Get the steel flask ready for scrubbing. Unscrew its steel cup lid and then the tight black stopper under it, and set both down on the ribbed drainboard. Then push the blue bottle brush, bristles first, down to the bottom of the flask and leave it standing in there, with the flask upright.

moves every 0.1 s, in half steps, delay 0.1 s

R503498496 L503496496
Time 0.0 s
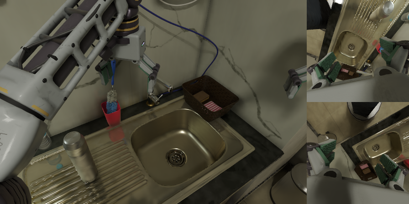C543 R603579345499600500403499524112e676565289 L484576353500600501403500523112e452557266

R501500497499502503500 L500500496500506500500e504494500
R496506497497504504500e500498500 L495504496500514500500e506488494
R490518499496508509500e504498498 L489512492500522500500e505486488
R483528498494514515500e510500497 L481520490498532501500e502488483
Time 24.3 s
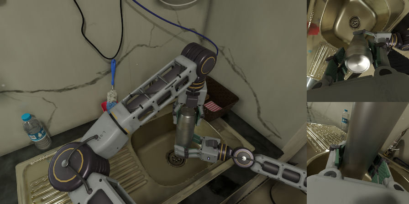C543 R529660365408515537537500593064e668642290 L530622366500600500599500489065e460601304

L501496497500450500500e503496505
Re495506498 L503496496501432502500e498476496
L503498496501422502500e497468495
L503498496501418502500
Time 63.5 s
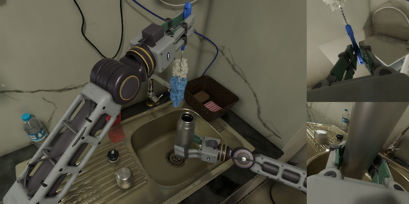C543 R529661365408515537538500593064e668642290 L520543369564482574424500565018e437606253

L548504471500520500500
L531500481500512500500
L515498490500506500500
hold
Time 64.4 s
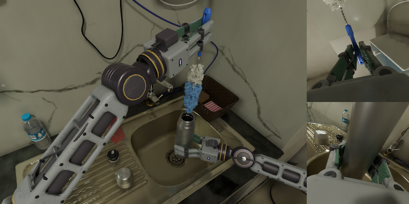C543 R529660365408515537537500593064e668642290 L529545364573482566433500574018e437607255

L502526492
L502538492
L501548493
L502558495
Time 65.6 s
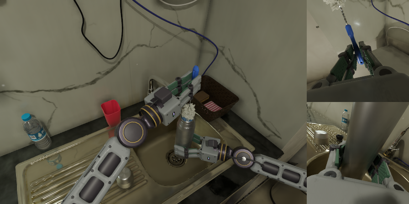C543 R529660365408515537538500593064e668642290 L528584363573481566433500574018e440627241

L503568496
L503556496
L503544496
L501528497
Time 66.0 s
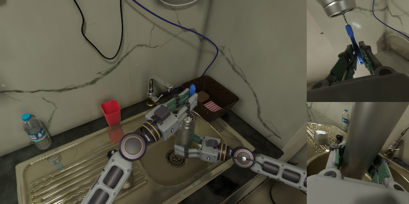C543 R529660365408515537538500593064e668642290 L529600363573482566433500575018e444638237

L501516497
L500508496
hold
L503502496
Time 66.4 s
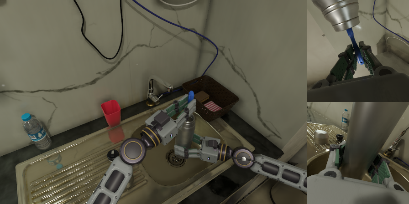C543 R529661365408515537537500593064e668642290 L528605363573482566433500574018e446641236

hold
hold
hold
L503500496498500501540
L503500496498500501540
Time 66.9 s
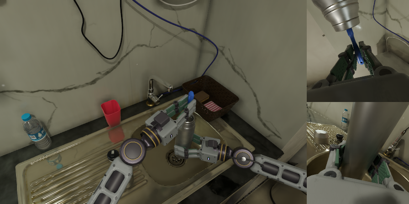C543 R529661365408515537537500593064e668643290 L528605363573482566433500574018e446642236

L503500496500500500540
L501496497501500502540
L501496497501500502540
L503496496500500500527
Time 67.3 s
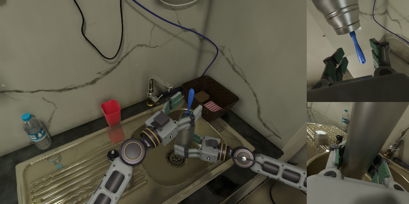C543 R529660365408515537537500593064e668642290 L528605363573482566433500574082e446641236

hold
hold
L503500496
L503506496499502503500
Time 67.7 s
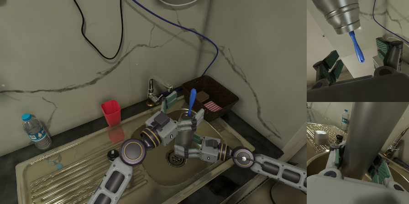C543 R529660365408515537538500593064e668642290 L528605363573482566433500574100e446641236

L504520498495506507500
L505534502492510511500
L508550502490512515500
L508564502487516518500
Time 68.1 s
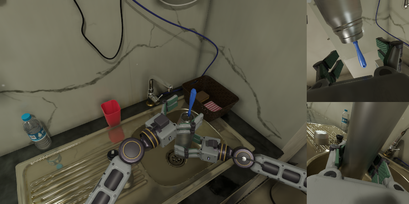C543 R529660365408515537538500593064e668642290 L529612363577489563437500578100e445640236

L511574503485518522500
L511576503484518525500
L510568501485516522500
L509558500487514518500
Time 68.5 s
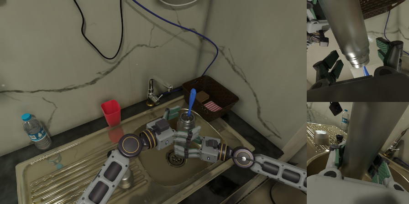C543 R529660365408515537538500593064e668642290 L531628365585509552448499585100e442633241

L507544501492510514500
L504526500494506510500
L504510498497504506500
L503502496
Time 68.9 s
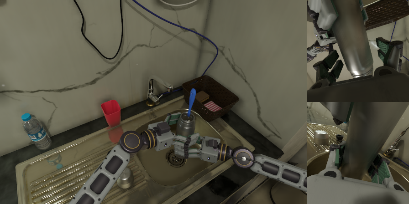C543 R529660365408515537537500593064e668642290 L532637365587519546453500589100e440628246

L503498496500500500500
L501496497
hold
L501496497500500500460
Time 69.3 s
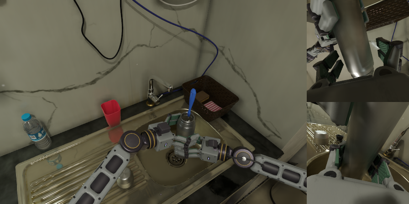C543 R529660365408515537537500593064e668642290 L532637365587519545454500589100e440628247

L503496496500500500460
L503496496500500500460
L501496497500500500471
hold
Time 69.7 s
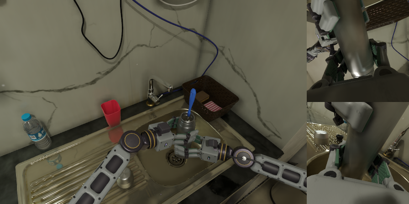C543 R529660366408515537537500593064e668642290 L532637365587519545454500589065e440627247

hold
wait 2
R503496496500500500500
hold
hold
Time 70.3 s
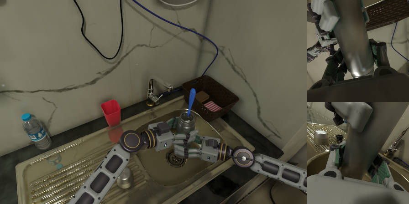C543 R529660366408515537537500593064e668642290 L532637365587519545454501589065e440627247

hold
R503496496500500500539
hold
hold
L503494496
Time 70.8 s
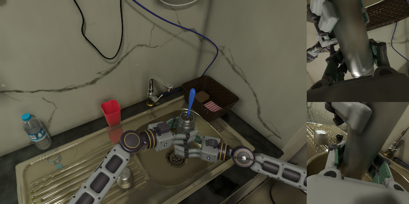C543 R529660366408515537537500593074e668641290 L532637365587519545454501589065e440628247

R500496496
hold
R504496495 L501494497
R514494492501500502500 L496494497
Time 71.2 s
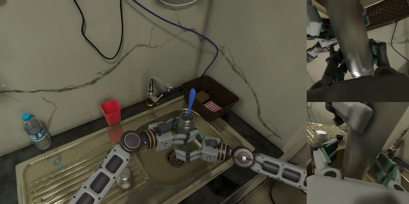C543 R529660365408515537537500593104e668641290 L532637365587519545454501589065e440627247

R529490486 L488490500
R547488478 L479484503
R561486473 L469470501501496502500
R564486471500500500500 L459454495501494502500
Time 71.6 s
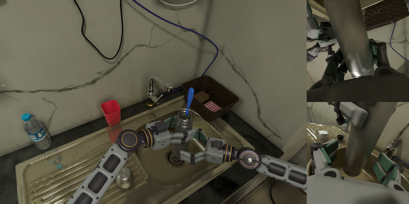C543 R535659363408515537537500593104e674641289 L529636366587519545454500589065e440628246

R559484474 L448440488500492500500
R541488480 L440432483502492499500
R522492486 L434436479502490499500
L426450477500488500500
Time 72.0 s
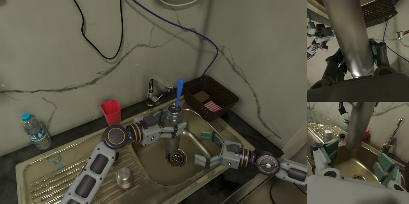C543 R547657358408515537538500593104e686637285 L518625364584520550449500586065e440629239

L418468475499488498500e514524458
L412482473501490497500
L409492472502490499500
L408496471500488500500
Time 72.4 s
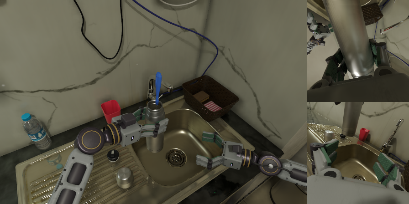C543 R547657358408515537537500593104e687638285 L500618360580520557442501581065e443633229

L407496472500488500500
L408496471502490499500
L407496472500490500500
L408496473500488500500e512512480
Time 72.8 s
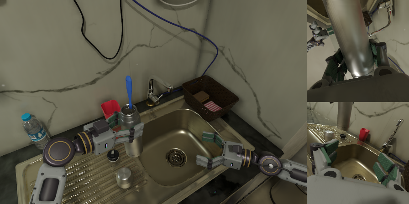C543 R547657358408515537537500593104e687638285 L480618354574520564435500576065e446636221

L409496472500488500500e512512484
L408496471502488499500
R504496498 L408496471500488500500
L411498471501488502500
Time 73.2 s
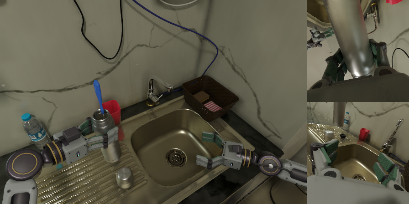C543 R547657358408515537537500593104e687638285 L460619349569520570428501570065e449638216

L417502475501490502500
R501496497 L434514479500492500500
L453526485500494500500
L476542490
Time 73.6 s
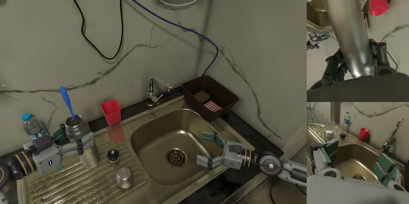C543 R548657358408515537537500593104e687638284 L442620344563520575424500564065e450638214

L490552494500498500500
L498558496
L501556497
L503552496
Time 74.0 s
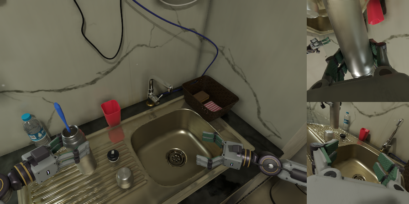C543 R548657358408515537537500593104e687638284 L438632343562520576422500563065e452642213

L503540496
L503528496500500500500
L503516496
L501508497
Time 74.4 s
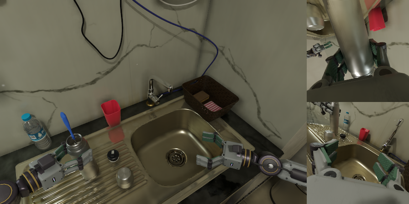C543 R548657358408515537537500593104e687638284 L439642343562520576422500563065e454644212

L501500497
hold
hold
hold
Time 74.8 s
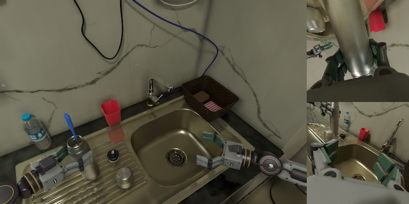C543 R548657358408515537537500593104e687638284 L439643343562520576422500563065e454645212

L501500497
L501502497
L501496497
hold
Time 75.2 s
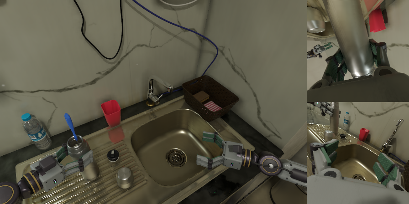C543 R548657358408515537537500593104e687638284 L439643343562520576422500563065e454645212

hold
hold
L503496496
hold
L501496497500500500539
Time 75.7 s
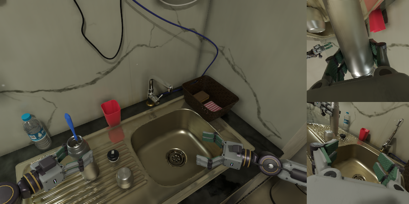C543 R548657358408515537537500593104e687638284 L439643343562520576422500563065e454645212

hold
hold
L504496498
hold
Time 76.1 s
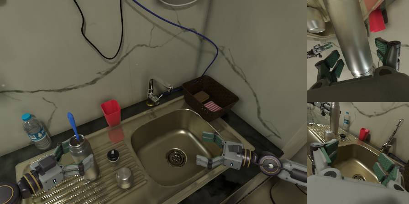C543 R548657358408515537537500593104e687638284 L438643343562520576422500563104e454645212

hold
L500496496
L497494490
L490492482
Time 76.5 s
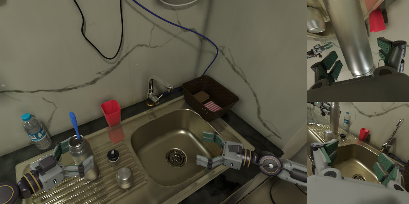C543 R548657358408515537537500593104e687638284 L438643343562520576422500563104e454645212

L479488470
L470486457
L457482444
L454480437
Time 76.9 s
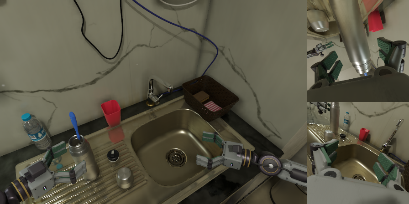C543 R548657358408515537537500593104e687638284 L433642336562520576422500563104e455644210

L455482440
L464484451
L476488465
L487492480
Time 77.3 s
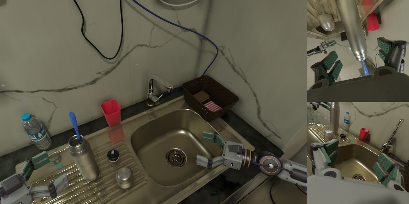C543 R548657358408515537537500593104e687639284 L424639324562520576422500563104e455643207

L495494491
hold
hold
hold
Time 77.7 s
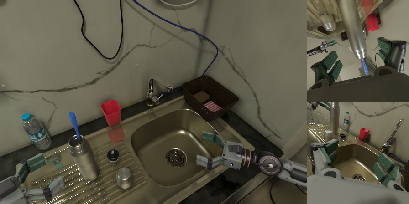C543 R548657358408515537537500593104e687639284 L422638323562520576422501563104e455642206

hold
hold
L501496497
hold
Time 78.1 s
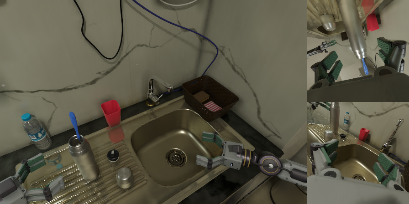C543 R548657358408515537537500593104e687639284 L422638323562520576422501563104e455642206

hold
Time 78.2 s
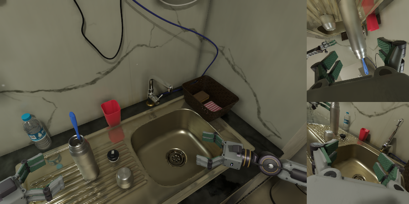C543 R548657358408515537537500593104e687639284 L422638323562520576422501563104e455642206

hold
hold
hold
hold
hold
L503496496
done
